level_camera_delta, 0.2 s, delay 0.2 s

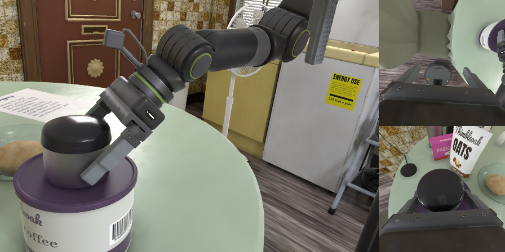R -131 233 418, -64 69 -35, -48 0 88, 110. L 167 42 266, 0 100 0, -72 0 69, 110. Camera 386, 4 39 92, 100 -10 0

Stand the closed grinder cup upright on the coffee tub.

R538453521 L500500500
